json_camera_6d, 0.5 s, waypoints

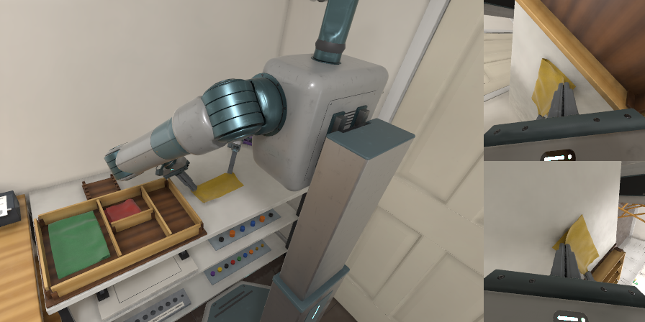R -63 55 1398, -24 97 -7, 5 -5 -100, 2. L -230 128 1263, 51 69 50, -86 37 35, 2. Base. Camera 855, 12 -82 -56
{"right": {"position": [-0.063, 0.055, 1.398], "rotation": [0.970, 0.239, 0.038, 0.053, -0.054, -0.997], "gripper": 0.002}, "left": {"position": [-0.230, 0.128, 1.263], "rotation": [-0.057, 0.614, -0.787, -0.856, 0.375, 0.355], "gripper": 0.002}, "base": [0.000, 0.000, 0.000]}

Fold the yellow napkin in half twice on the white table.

{"right": {"position": [-0.065, 0.060, 1.407], "rotation": [0.971, 0.237, 0.036, 0.050, -0.052, -0.997], "gripper": 0.000}, "left": {"position": [-0.232, 0.134, 1.268], "rotation": [-0.051, 0.608, -0.793, -0.859, 0.379, 0.346], "gripper": 0.000}, "base": [0.000, 0.000, 0.000]}
